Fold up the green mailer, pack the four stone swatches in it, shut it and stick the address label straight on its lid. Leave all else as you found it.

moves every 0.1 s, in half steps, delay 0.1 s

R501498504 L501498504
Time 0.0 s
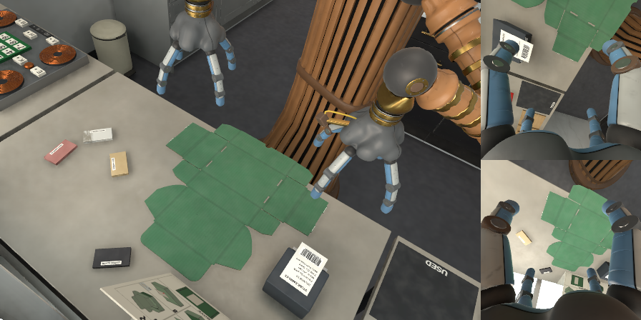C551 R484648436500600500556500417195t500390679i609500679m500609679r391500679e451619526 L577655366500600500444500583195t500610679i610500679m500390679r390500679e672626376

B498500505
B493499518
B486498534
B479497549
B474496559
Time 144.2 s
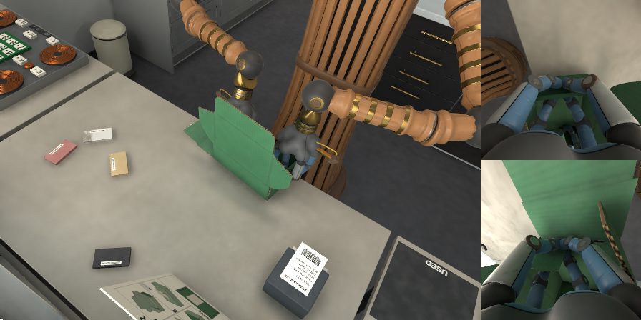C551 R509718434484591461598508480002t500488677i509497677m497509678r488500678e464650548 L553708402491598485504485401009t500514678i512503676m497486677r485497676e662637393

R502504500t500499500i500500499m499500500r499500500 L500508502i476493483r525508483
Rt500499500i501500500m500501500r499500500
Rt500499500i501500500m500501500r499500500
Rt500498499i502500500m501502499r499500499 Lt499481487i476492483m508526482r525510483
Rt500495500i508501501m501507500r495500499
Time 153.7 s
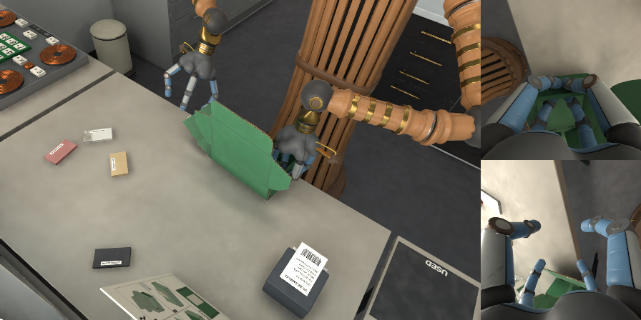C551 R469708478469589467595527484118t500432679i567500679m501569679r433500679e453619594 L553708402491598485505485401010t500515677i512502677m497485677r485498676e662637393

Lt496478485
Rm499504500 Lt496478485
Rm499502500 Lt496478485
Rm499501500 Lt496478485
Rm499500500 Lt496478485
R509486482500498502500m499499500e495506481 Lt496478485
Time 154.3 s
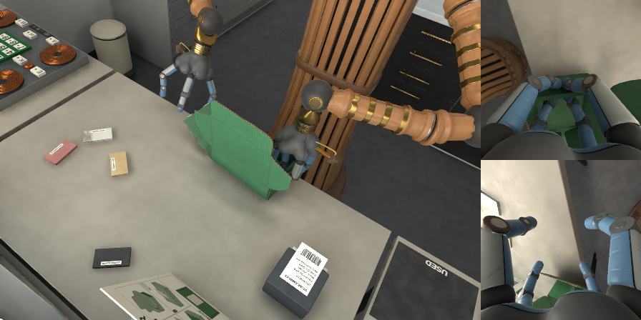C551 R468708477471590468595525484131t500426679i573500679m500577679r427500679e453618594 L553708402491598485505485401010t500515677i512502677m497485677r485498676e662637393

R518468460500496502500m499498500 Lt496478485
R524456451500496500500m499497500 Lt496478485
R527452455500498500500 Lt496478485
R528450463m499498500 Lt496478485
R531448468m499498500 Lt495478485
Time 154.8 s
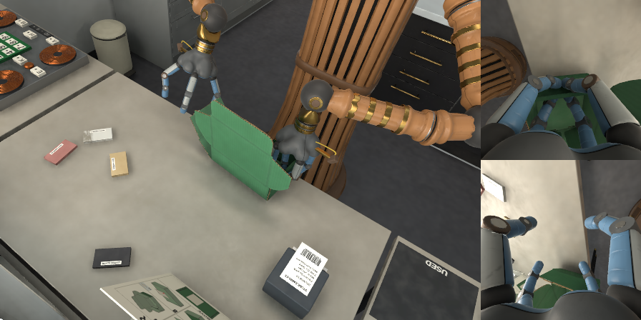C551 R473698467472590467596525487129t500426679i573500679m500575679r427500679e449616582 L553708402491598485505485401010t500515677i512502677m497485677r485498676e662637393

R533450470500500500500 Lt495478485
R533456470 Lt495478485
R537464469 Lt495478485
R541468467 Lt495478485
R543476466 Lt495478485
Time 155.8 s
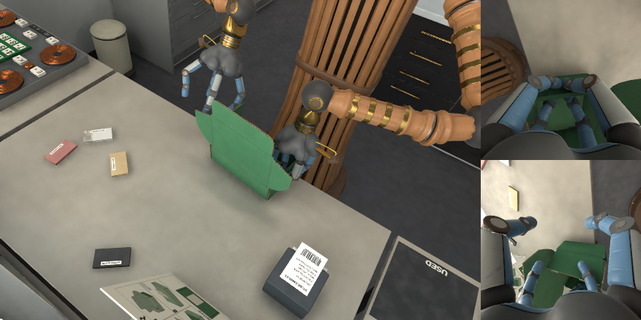C551 R493683450472590467596526487127t500426679i573500679m500573679r427500679e447617552 L553708402491598485505486401010t500515677i512502677m497485677r485498676e662637393

R534504474 Lt495478485
R532514474 Lt495478485
R531522478502502502500m499502500 L502506502t495478485
R529528481503502506500 Lt495478485
R524532484503502506500m498504500 Lt495478485
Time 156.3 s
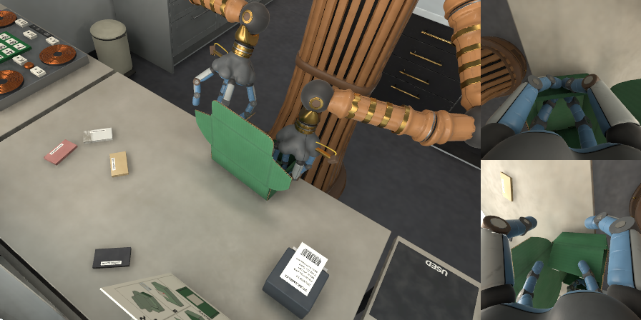C551 R501686443471590468596527487125t500426679i573500679m501571679r427500679e450622539 L553708402491598485505485401010t500515677i512502677m497485677r485498676e662637393

R517532491503504504500 Lt495478485
R511528494503502504500m499504500 Lt495478485
R510524496m500505500 Lt495478485
R506516499 Lt495478485
Lt495478485
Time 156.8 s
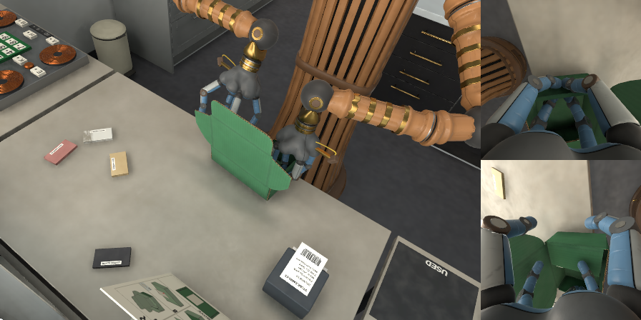C551 R505693441468590471595529486126t500426679i573500679m499572678r427500679e453625534 L553708402491598485505485401009t500515677i512502677m497485677r485498676e662637393

Rm501506501 Lt495478485
Lt495478485
Lt495478485
Rm502505500 Lt495478485i477483484
Rm502504500 Lt495478485
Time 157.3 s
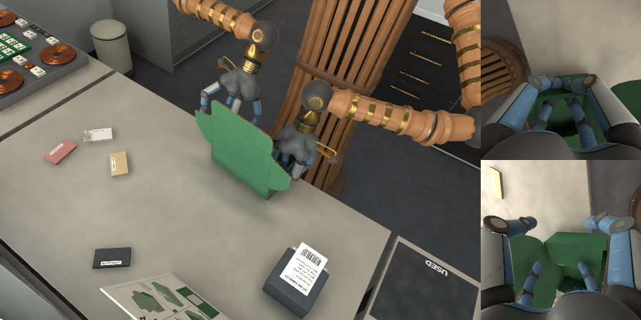C551 R505694441468590471595529486128t500426679i573500679m499574679r427500679e453625534 L553708402491598485505485401009t500515677i512502677m497485677r485498676e662637393

R501512504500502502500 Lt495478485
R499528506503504506500 Lt495478485
R495536509m503503500 Lt495478485
R490534512503502504500 Lt495478485
R486526515 Lt495478485
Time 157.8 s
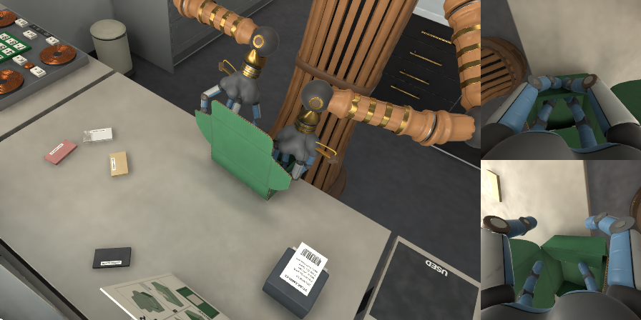C551 R504699442466590472594531485130t500426679i573500679m499576679r427500679e454628535 L553708402491598485505486401009t500515677i512502677m497485677r485498676e662637393

R486520515 Lt495478485
R488514512m504499500 Lt495478485
R490510510 Lt495478485
R491508510m504497501 Lt495478485
R491506508m504496501 Lt495478485
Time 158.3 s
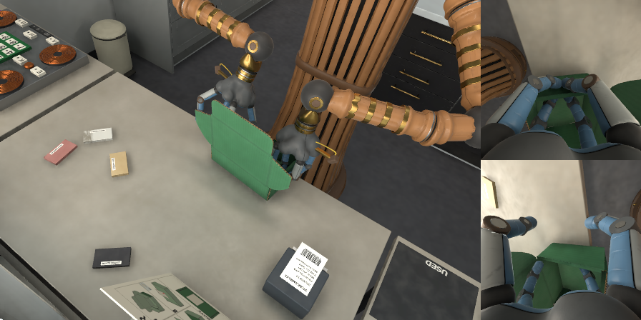C551 R501704445465590473594531484132t500426679i573500679m499578679r427500679e453629539 L553708402491598485505485401009t500515677i512502677m497485677r485498676e662637393

R495504507 Lt495478485
R497502505m504494500 Lt495478485
Rm505493500 Lt495478485
Rm506492500 Lt495478485
Rm506491500 Lt495478485
R494500503503496504500m506491500 Lt495478486
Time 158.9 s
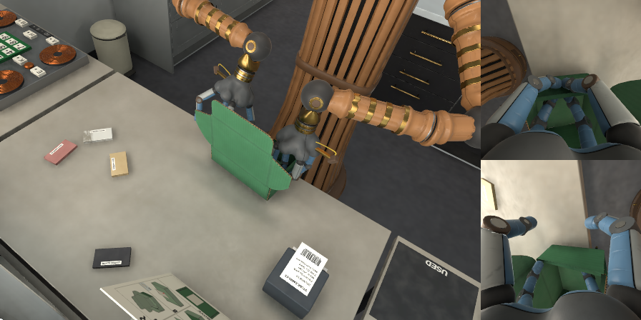C551 R500704445466590473594531484132t500426679i573500679m499578679r427500679e453629540 L553708402490598485505486401009t500515677i512502677m497485677r485498676e662637393

R489500504505490505500m506490500 Lt495478486
R487500504507488505500m507489500 Lt495478486
R487500504507488505500m508487500 Lt495478486m518527481
R489500504505492505500m510485500 Lt495478485
Rm511483500 Lt495478485
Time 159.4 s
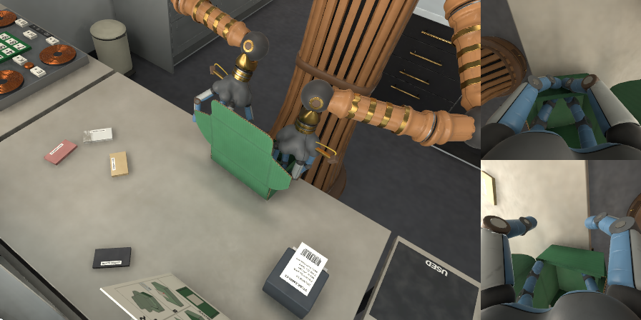C551 R499704445467590473594532492135t500426679i573500679m496581678r427500679e452625540 L553708402490598485504486401009t500514677i512501677m497485677r485498676e662637393

Rm512482500 Lt495478486
Rm513481500 Lt495479486
Rm513479499 Lt495479486
R491498508501496506500m514478499 Lt495479486
R490494510501494508500m514478499 Lt495479486
R488492510502492510500m515477498 Lt495479486
R487490508503490508500m516475498 Lt495479486
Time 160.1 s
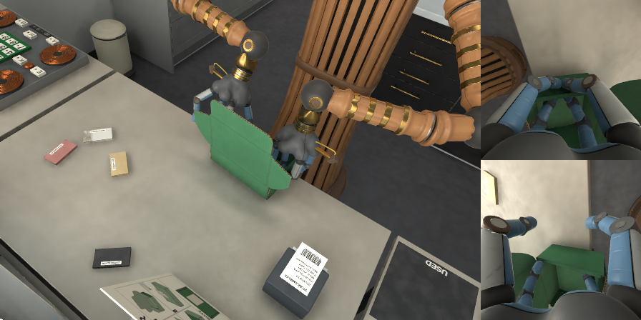C551 R498703445466589472594534493134t500426679i573500679m496580679r427500679e451624540 L552708403490598486504486401009t500514677i512501677m497485677r485498676e662637393

R487490508505490505500m516474498 Lt495479485i478484484
R487492508505492505500m517473497 Lt495479485
R487494508505492505500m518472497 Lt500481488i474499481m504528480r526502482
Rm519470496
Rm519469496
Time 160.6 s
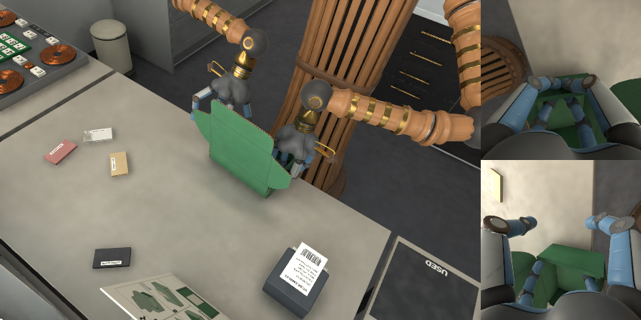C551 R497702445465589471593536497134t500426679i573500679m496580679r427500679e450622540 L552708403490599486504486401009t500513677i511501676m495484677r484497676e662637393

Rm520469495
Rm520468495
Rm521468495
hold
Rm522468494
